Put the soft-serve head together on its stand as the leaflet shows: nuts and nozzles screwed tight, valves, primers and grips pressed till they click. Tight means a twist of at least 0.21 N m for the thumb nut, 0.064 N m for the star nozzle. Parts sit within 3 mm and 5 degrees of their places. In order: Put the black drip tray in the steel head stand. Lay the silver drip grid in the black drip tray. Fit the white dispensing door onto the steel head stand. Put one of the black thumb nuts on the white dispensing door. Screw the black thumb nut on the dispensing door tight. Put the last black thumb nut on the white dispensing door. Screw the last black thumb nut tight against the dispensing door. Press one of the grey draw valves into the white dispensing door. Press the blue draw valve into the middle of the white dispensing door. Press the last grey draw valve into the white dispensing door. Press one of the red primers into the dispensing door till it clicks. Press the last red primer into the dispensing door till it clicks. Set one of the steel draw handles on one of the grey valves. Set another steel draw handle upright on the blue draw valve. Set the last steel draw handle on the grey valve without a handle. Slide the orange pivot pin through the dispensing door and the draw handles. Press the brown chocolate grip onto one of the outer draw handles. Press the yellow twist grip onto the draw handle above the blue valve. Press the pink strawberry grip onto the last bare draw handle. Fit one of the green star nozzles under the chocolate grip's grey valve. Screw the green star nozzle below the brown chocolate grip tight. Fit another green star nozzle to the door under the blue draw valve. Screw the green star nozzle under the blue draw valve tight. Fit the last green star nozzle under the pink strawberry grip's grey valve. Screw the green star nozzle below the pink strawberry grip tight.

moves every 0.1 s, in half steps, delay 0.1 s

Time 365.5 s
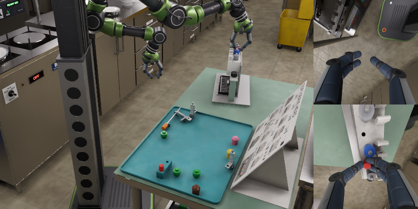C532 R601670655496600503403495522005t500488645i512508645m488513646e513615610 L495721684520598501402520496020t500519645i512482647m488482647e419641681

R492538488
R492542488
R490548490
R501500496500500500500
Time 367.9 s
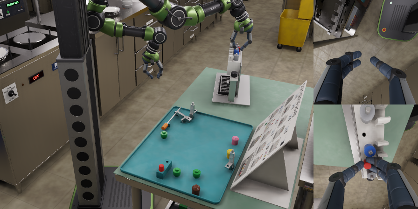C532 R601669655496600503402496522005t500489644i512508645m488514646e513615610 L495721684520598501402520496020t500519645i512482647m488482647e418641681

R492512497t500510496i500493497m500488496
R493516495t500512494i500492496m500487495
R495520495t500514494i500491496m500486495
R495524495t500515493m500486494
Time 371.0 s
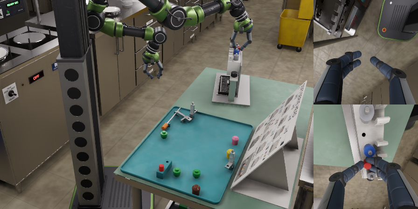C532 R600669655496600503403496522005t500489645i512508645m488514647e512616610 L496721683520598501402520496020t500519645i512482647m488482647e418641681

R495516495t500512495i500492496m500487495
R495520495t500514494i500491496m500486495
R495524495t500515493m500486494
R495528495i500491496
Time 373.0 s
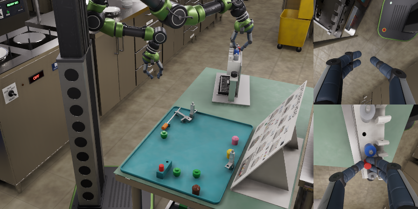C532 R601669655495600503403495522005t500489644i512509645m488514646e514614610 L495721683520598501402520496020t500519645i512482647m488482647e418641681

hold
Rt500509496i500493497m500489496
Rt500510496m500488496
Rt500512495i500491497m500487495
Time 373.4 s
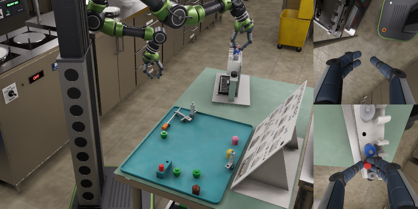C532 R601669655495600503403495522006t500489645i512508645m488514647e514614610 L495721683520598501402520496020t500519645i512482647m488482647e418641681

Rt500506497i500496498m500493497
Rt500501500i500499500m500499500
Rt500499500i500502500m500501500
Rt500497500i500503500m500503500
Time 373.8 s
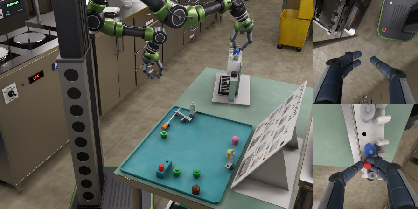C532 R601669655495600503403495522007t500488645i512509645m488515647e514614610 L495721683520598501402520496020t500519645i512482647m488482647e418641681

hold
R498498500
hold
Ri500501500
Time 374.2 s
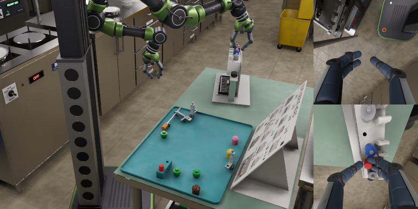C532 R601669655495600503403495522012t500485645i512511645m488518647e514614610 L495721683520598501402520496020t500519645i512482647m488482647e418641681

R496494499i500501500
R496490497
R498480498
R498470498m500498500
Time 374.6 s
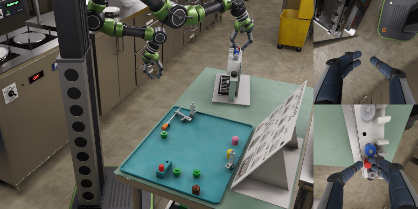C532 R601669655495600503403495522013t500485645i512512645m488518647e514614610 L495721683520598501402520496020t500519645i512482647m488482647e418641681

R498468498
Ri500501500
Rt500499500i500502501
Rt500498500i500503501
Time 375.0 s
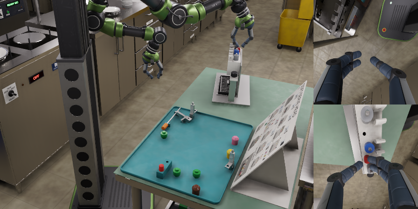C532 R601664655495600503403495522012t500485645i512513645m488516647e514614611 L495721683520598501402520496020t500519645i512482647m488482647e418641681

hold
hold
R492498501501500506500t500503501i500497501m500495500
R486498501500498512500m500494500
R483498503499498516500t500504500i500496500
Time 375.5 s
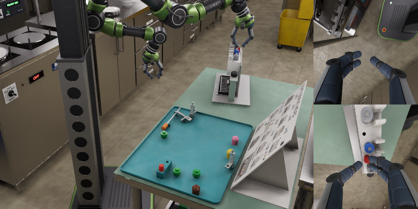C532 R601664655495600503403494522015t500484645i512515646m488515647e514614611 L495721683520598501402520496020t500519645i512482647m488482647e418641681

R484500501499498514500m500498499
R490500500500498510500t500506498i500495498m500495498
Rt500502499i500498499m500498499
Rt500504499i500497499m500496499
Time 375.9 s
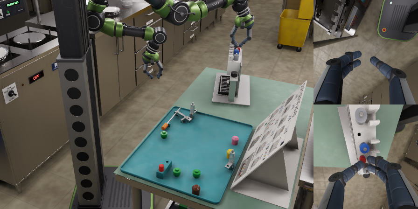C532 R599664656486599503403486521005t500488645i512511646m488510646e516611612 L495721683520598501402520496020t500519645i512482647m488482647e418641681

Rt500505498i500496499m500495499
hold
Rt500497501i500502501m500503501
hold
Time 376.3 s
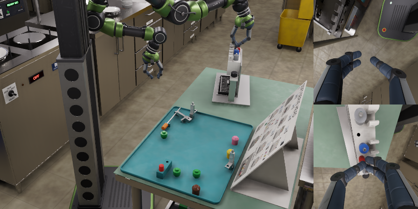C532 R598664656485599503403485521000t500494643i512507645m488505645e516611612 L495721683520598501402520496020t500519645i512482647m488482647e418641681

Rt500496502
hold
hold
R494498499
R490500500
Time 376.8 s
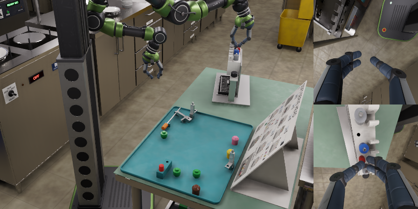C532 R598664656485599503403485521003t500489645i512510646m488509646e516610612 L495721683520598501402520496020t500519645i512482647m488482647e418641681

R488502500500502500500
R492504501
R496508499
R498510498
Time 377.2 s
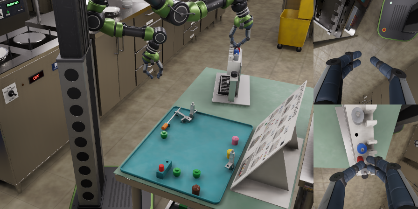C532 R597665656485599503404485522003t500489645i512510646m488509646e515611612 L495721683520598501402520496020t500519645i512482647m488482647e418641681

R499510496
R497512495t500499501
R495514495t500498501
R495518495500500500500t500497502
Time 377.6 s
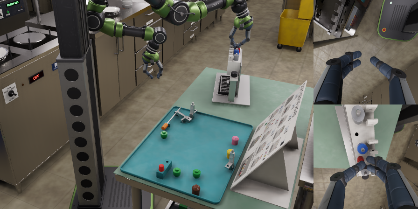C532 R598666657486599503403486522002t500491644i512510646m488509646e516611612 L495721683520598501402520496020t500519645i512482647m488482647e418641681

R494522497t500496502
R494524497
R498498498500500500500t500494503
Rt500492504
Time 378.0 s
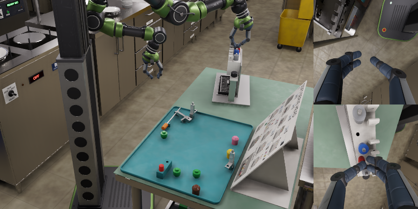C532 R598666656487599503403487522000t500493643i512510646m488509646e516611612 L495721683520598501402520496020t500519645i512482647m488482647e419641681

Rt500492504
Rt500492503
Rt500492503
hold
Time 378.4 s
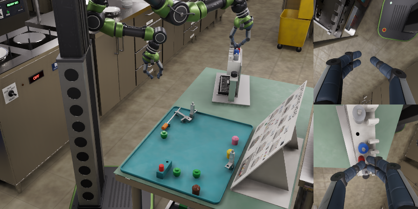C532 R598666657487599503403487522003t500490645i512510646m488509646e516611612 L495721683520598501402520496020t500519645i512482647m488482647e418641681

R498498498
R498484498
R498474500t500493502
R498476500t500498500
Rt500504498
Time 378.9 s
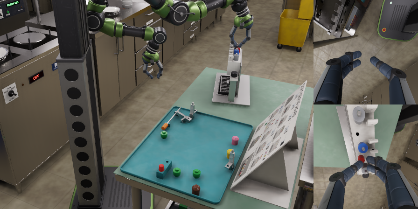C532 R598664657487599503403486522009t500484648i512510646m488509646e516611612 L495721683520598501402520496020t500519645i512482647m488482647e418641681

Rt500505498
R496496497
Rt500502499
Rt500499500i500503501m500503501
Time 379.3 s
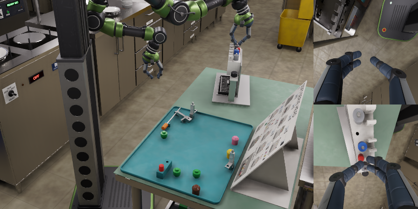C532 R598662657487599503403486522005t500488646i512510646m488509646e516611612 L495721683520598501402520496020t500519645i512482647m488482647e418641681

R492494486t500490500i500511501m500511501
R485486471500502500500t500488500i500513500m500513500
R471484446500508500500
R457484425500512500500
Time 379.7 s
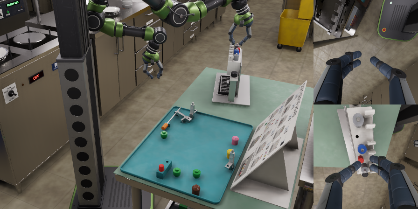C532 R597661654487599503403487522023t500479646i512519647m488519647e515613611 L496721684520598501402520496020t500519645i512482647m488482647e418641681

R442492402500518500500
R435496387500520500500
R430504378500524500500
R429510377500526502500
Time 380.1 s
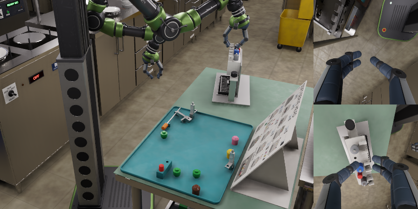C532 R588660638488599505406487532030t500476645i512523646m488523646e507625602 L495721683520598501402520496020t500519645i512482647m488482647e418641681

R428514379498526502500
R430516380498528502500
R430516380498528500500
R431516376500530500500
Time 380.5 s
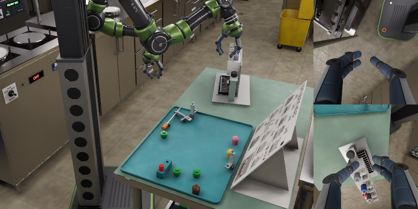C532 R576662618489599506413487547030t500476645i512523646m488523646e495635591 L495721683520598501402520496020t500519645i512482647m488482647e418641681

R429518375500530502500
R431518374498532502500
R431520376498532502500
R433520374498532500500
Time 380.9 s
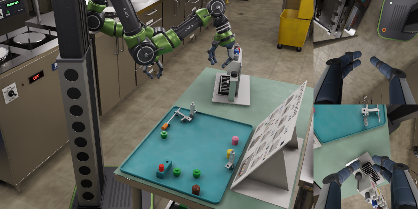C532 R565665596490599508422487562030t500476645i512523646m488523646e483642581 L495721683520598501402520496020t500519645i512482647m488482647e418641681

R433520376498532500500
R431520376498532500500
R430520378498534502500
R432520380498534502500
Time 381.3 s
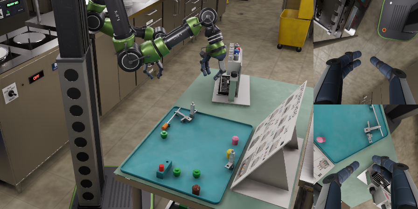C532 R554669575492599510436488576030t500476645i512523646m488523646e470646574 L495721683520598501402520496020t500519645i512482647m488482647e419641681

R432520382498534502500
R430522382498532500500
R428522381498532500500
R428522381496532499500
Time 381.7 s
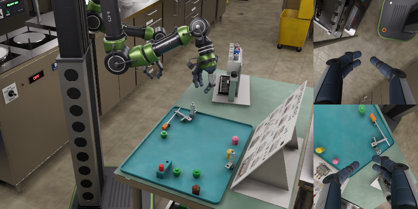C532 R543672554494599511452488587030t500476645i512523646m488523646e459647571 L495721683520598501402520496020t500519645i512482647m488482647e419641681

R430524382496532501500
R429526384496532501500
R432528382498532500500
R432528380498530500500
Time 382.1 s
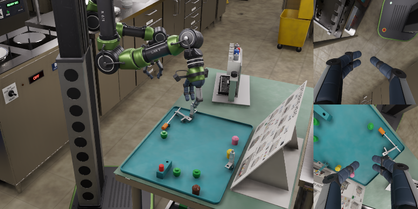C532 R531677534496599511469488594030t500476645i512523646m488523646e452648572 L495721683520598501402520496020t500519645i512482647m488482647e419641681

R432530380498530500500
R429532384496530501500
R429536386496528501500
R431538386496528501500
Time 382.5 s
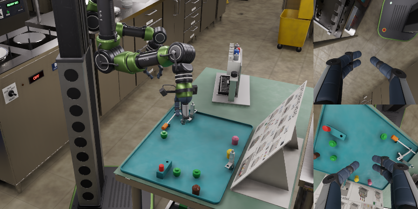C532 R520682514498599511487488598030t500476645i512523646m488523646e451648573 L495721683520598501402520496020t500519645i512482647m488482647e419641681

R433542386498526502500
R437548389498524502500
R441556396498522502500
R448562407498520502500
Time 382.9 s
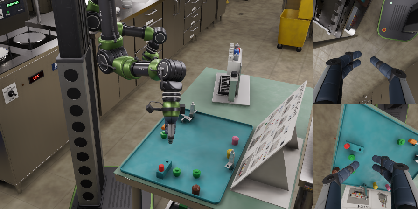C532 R509689495500599511502489599030t500476645i512523646m488523646e454648571 L495721683520598501402520496020t500519645i512482647m488482647e419641681

R460562428496514499500
R472560450496508499500
R485544473
R494524489
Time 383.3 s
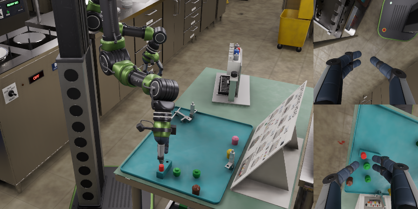C532 R502700483501599511510489599030t500476645i512523646m488523646e456648567 L495721683520598501402520496020t500519645i512482647m488482647e419641681

hold
hold
R500498500500500500500
hold
hold
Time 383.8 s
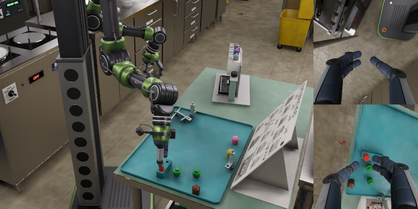C532 R502702482500600510510490599030t500476645i512523646m488523646e456647566 L495721683520598501402520496020t500519645i512482647m488482647e419641681

R498500502
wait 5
R499498504
hold
hold
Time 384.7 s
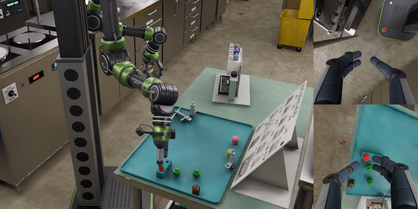C532 R502702482500600510510490599030t500476645i512523646m488523646e457647566 L495721683520598501402520496020t500519645i512482647m488482647e419641681

R500500502
hold
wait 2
R498508502
R498520502
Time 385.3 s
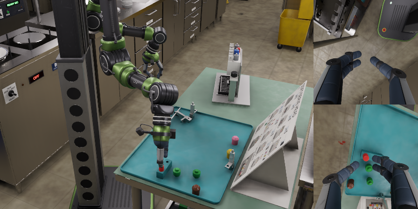C532 R502702482500600510510490599030t500476645i512523646m488523646e456647566 L495721683520598501402520496020t500519645i512482647m488482647e419641681

R497534504500502500500
R499538506
R499534506
R499526504
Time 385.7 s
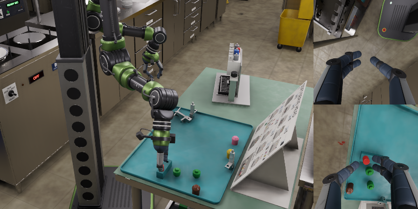C532 R502708482500599510511490599030t500476645i512523646m488523646e456648566 L495721683520598501402520496020t500519645i512482647m488482647e419641681

hold
R498506502
hold
hold
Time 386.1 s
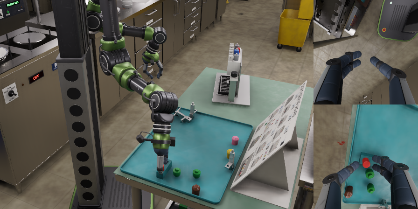C532 R502710483500599510511490599030t500476645i512523646m488523646e456648567 L495721683520598501402520496020t500519645i512482647m488482647e419641681

Rt500505500i500495500m500496500
hold
Rt500505500m500496500
Rt500505500i500495500m500496500
Rt500505500i500495500m500496500
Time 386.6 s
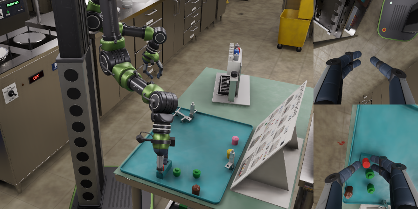C532 R502711483500600510511490599022t500481645i512519646m488519646e456648567 L495721683520598501402520496020t500519645i512482647m488482647e419641681

Rt500505500i500495500m500496500
Rt500505500i500495500m500496500
Rt500505500i500495500m500496500
Rt500499500i500499500m500495500
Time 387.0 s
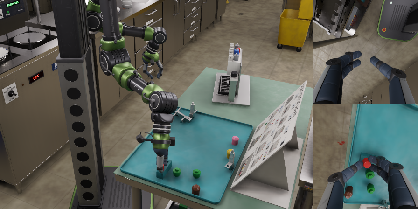C532 R502711483501600510511490599012t500486646i512514647m488515646e456648567 L495721683520598501402520496020t500519645i512482647m488482647e419641681

Rt500502499i500499499m500499500
Rt500508496i500494497m500496498
Rt500515493i500490496m500493496
Rt500514495m500492497
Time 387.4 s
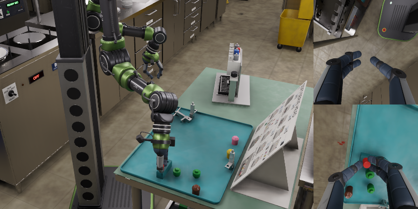C532 R502710483501600510511490599010t500486646i512513646m488513647e456648567 L495721683520598501402520496020t500519645i512482647m488482647e419641681

Rt500512496m500492497
Rt500511496m500491497
Rt500511495i500490496m500490496
R500496502
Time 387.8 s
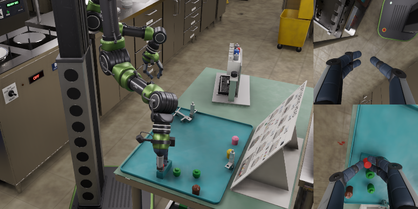C532 R502711483500600510511490599007t500489645i512512646m488514646e456648567 L495721683520598501402520496020t500519645i512482647m488482647e419641681

R498490502t500512495
R498478500i500489496
R498464500m500489496
R500452500
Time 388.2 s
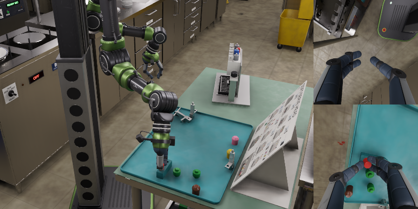C532 R502709483501600510511490599007t500489645i512512646m488513646e456648567 L495721683520598501402520496020t500519645i512482647m488482647e419641681

R500450500
R500460502
R498476502
hold
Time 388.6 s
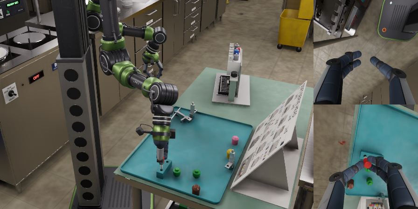C532 R502702482501600510511490599007t500489645i512512646m488513646e456648567 L495721683520598501402520496020t500519645i512482647m488482647e419641681

hold
hold
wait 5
R511490518500496500500
R524480539500492500500
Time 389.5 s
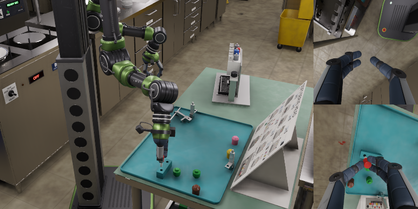C532 R502701482500600510511490599007t500489645i512512646m488513646e456648567 L495721683520598501402520496020t500519645i512482647m488482647e419641681

R539468566500486500500
R552460584500480500500
R559454602500476500500
R564452609500474500500t500514494i500488495m500487495
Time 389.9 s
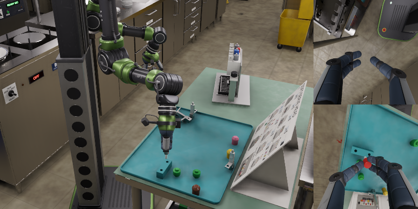C532 R508696491500600510504490599007t500489645i512512646m488513646e454648570 L495721683520598501402520496020t500519645i512482647m488482647e419641681

R565454611500472500500t500515493i500487495m500487494
R568454610502470498500
R568454610502470498500
R567452612502468498500
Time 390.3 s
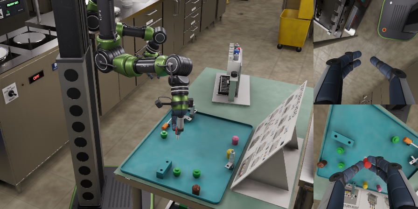C532 R519688510498600508488491599007t500489645i512512646m488513646e450648574 L495721683520598501402520496020t500519645i512482647m488482647e419641681

R567452614502468500500
R569452616502466500500
R571452614504466501500
R573454615504466499500
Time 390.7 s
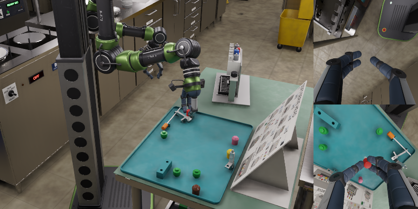C532 R530680529496600508470491595006t500489645i512512646m488513646e450648573 L495721683520598501402520496020t500519645i512482647m488482647e419641681

R571456612504464499500
R567456612502464498500
R567456614502464500500
R567456616502464500500
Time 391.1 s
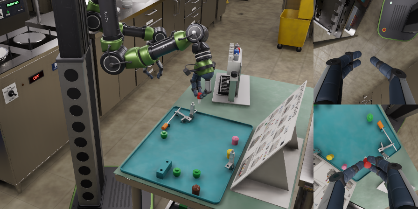C532 R542673548494600508451490587006t500489645i512511646m488513646e457648571 L495721683520598501402520496020t500519645i512482647m488482647e419641681

R569456616502464500500
R569456616502464498500
R569456614502464500500
R569458614502464500500
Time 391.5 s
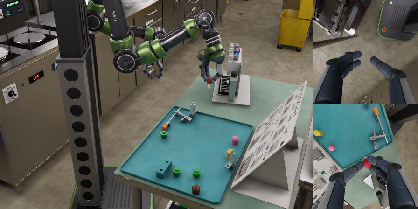C532 R554666568492599506434490574006t500489645i512511646m488513646e469646572 L495721683520598501402520496020t500519645i512482647m488482647e419641681

R569460612502466500500
R569462612502466498500
R567466612502468498500
R565470611502468498500
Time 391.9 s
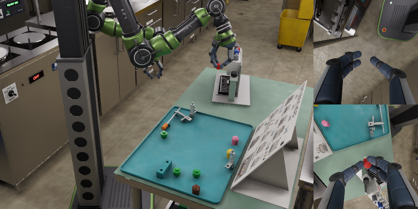C532 R566659587491599505420489559006t500489645i512511646m488513646e483643578 L495721683520598501402520496020t500519645i512482647m488482647e419641681

R565472613502468500500
R565474615502468500500
R565478611500472498500
R561482604500474498500
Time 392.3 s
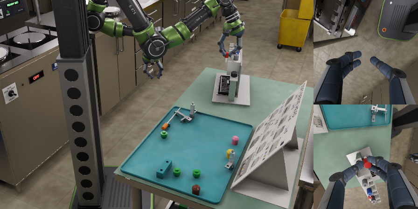C532 R578654607489599504410489543006t500489645i512511646m488513646e495636586 L495721683520598501402520496020t500519645i512482647m488482647e418641681

R555486591502480498500
R545490579502482498500
R539496568502486498500
R536500561500486498500
